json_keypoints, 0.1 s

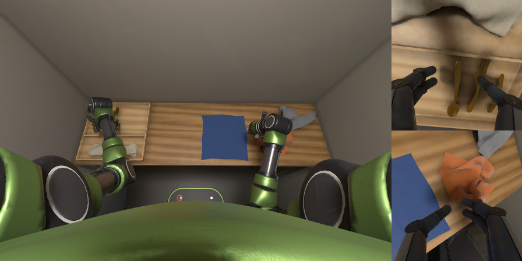R 420 -326 124, 13 -38 -92, -35 -88 31, 18, tips 0 -19 145, 12 17 147, -12 17 147. L 498 489 53, 0 -1 -100, -2 100 -1, 74, tips 0 46 145, 12 -46 146, -12 -44 145. Base. Head 0 66. Camera 93 1 916, 41 0 -91, 0 -100 0
{"right": {"points": [405.0, -281.0, 234.6, 426.8, -309.2, 118.4, 413.4, -343.1, 130.4], "thumb": [0.0, -18.5, 145.1], "index": [11.5, 17.1, 146.5], "middle": [-11.5, 16.9, 146.6]}, "left": {"points": [498.3, 490.4, 172.8, 497.1, 536.4, 52.4, 498.5, 442.3, 53.2], "thumb": [0.0, 46.4, 144.8], "index": [11.5, -45.8, 145.9], "middle": [-11.5, -43.8, 144.7]}, "base": [0.0, 0.0, 0.000], "head": [0.001, 1.150]}

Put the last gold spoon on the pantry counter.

{"right": {"points": [405.1, -281.2, 234.5, 426.9, -309.3, 118.3, 413.5, -343.2, 130.3], "thumb": [0.0, -18.5, 145.5], "index": [11.5, 17.0, 146.3], "middle": [-11.5, 16.8, 146.7]}, "left": {"points": [499.2, 490.7, 161.0, 498.2, 525.5, 40.7, 499.3, 454.1, 41.2], "thumb": [0.0, 32.4, 129.8], "index": [11.5, -32.8, 130.9], "middle": [-11.5, -30.8, 130.7]}, "base": [0.0, -0.1, 0.000], "head": [0.002, 1.149]}
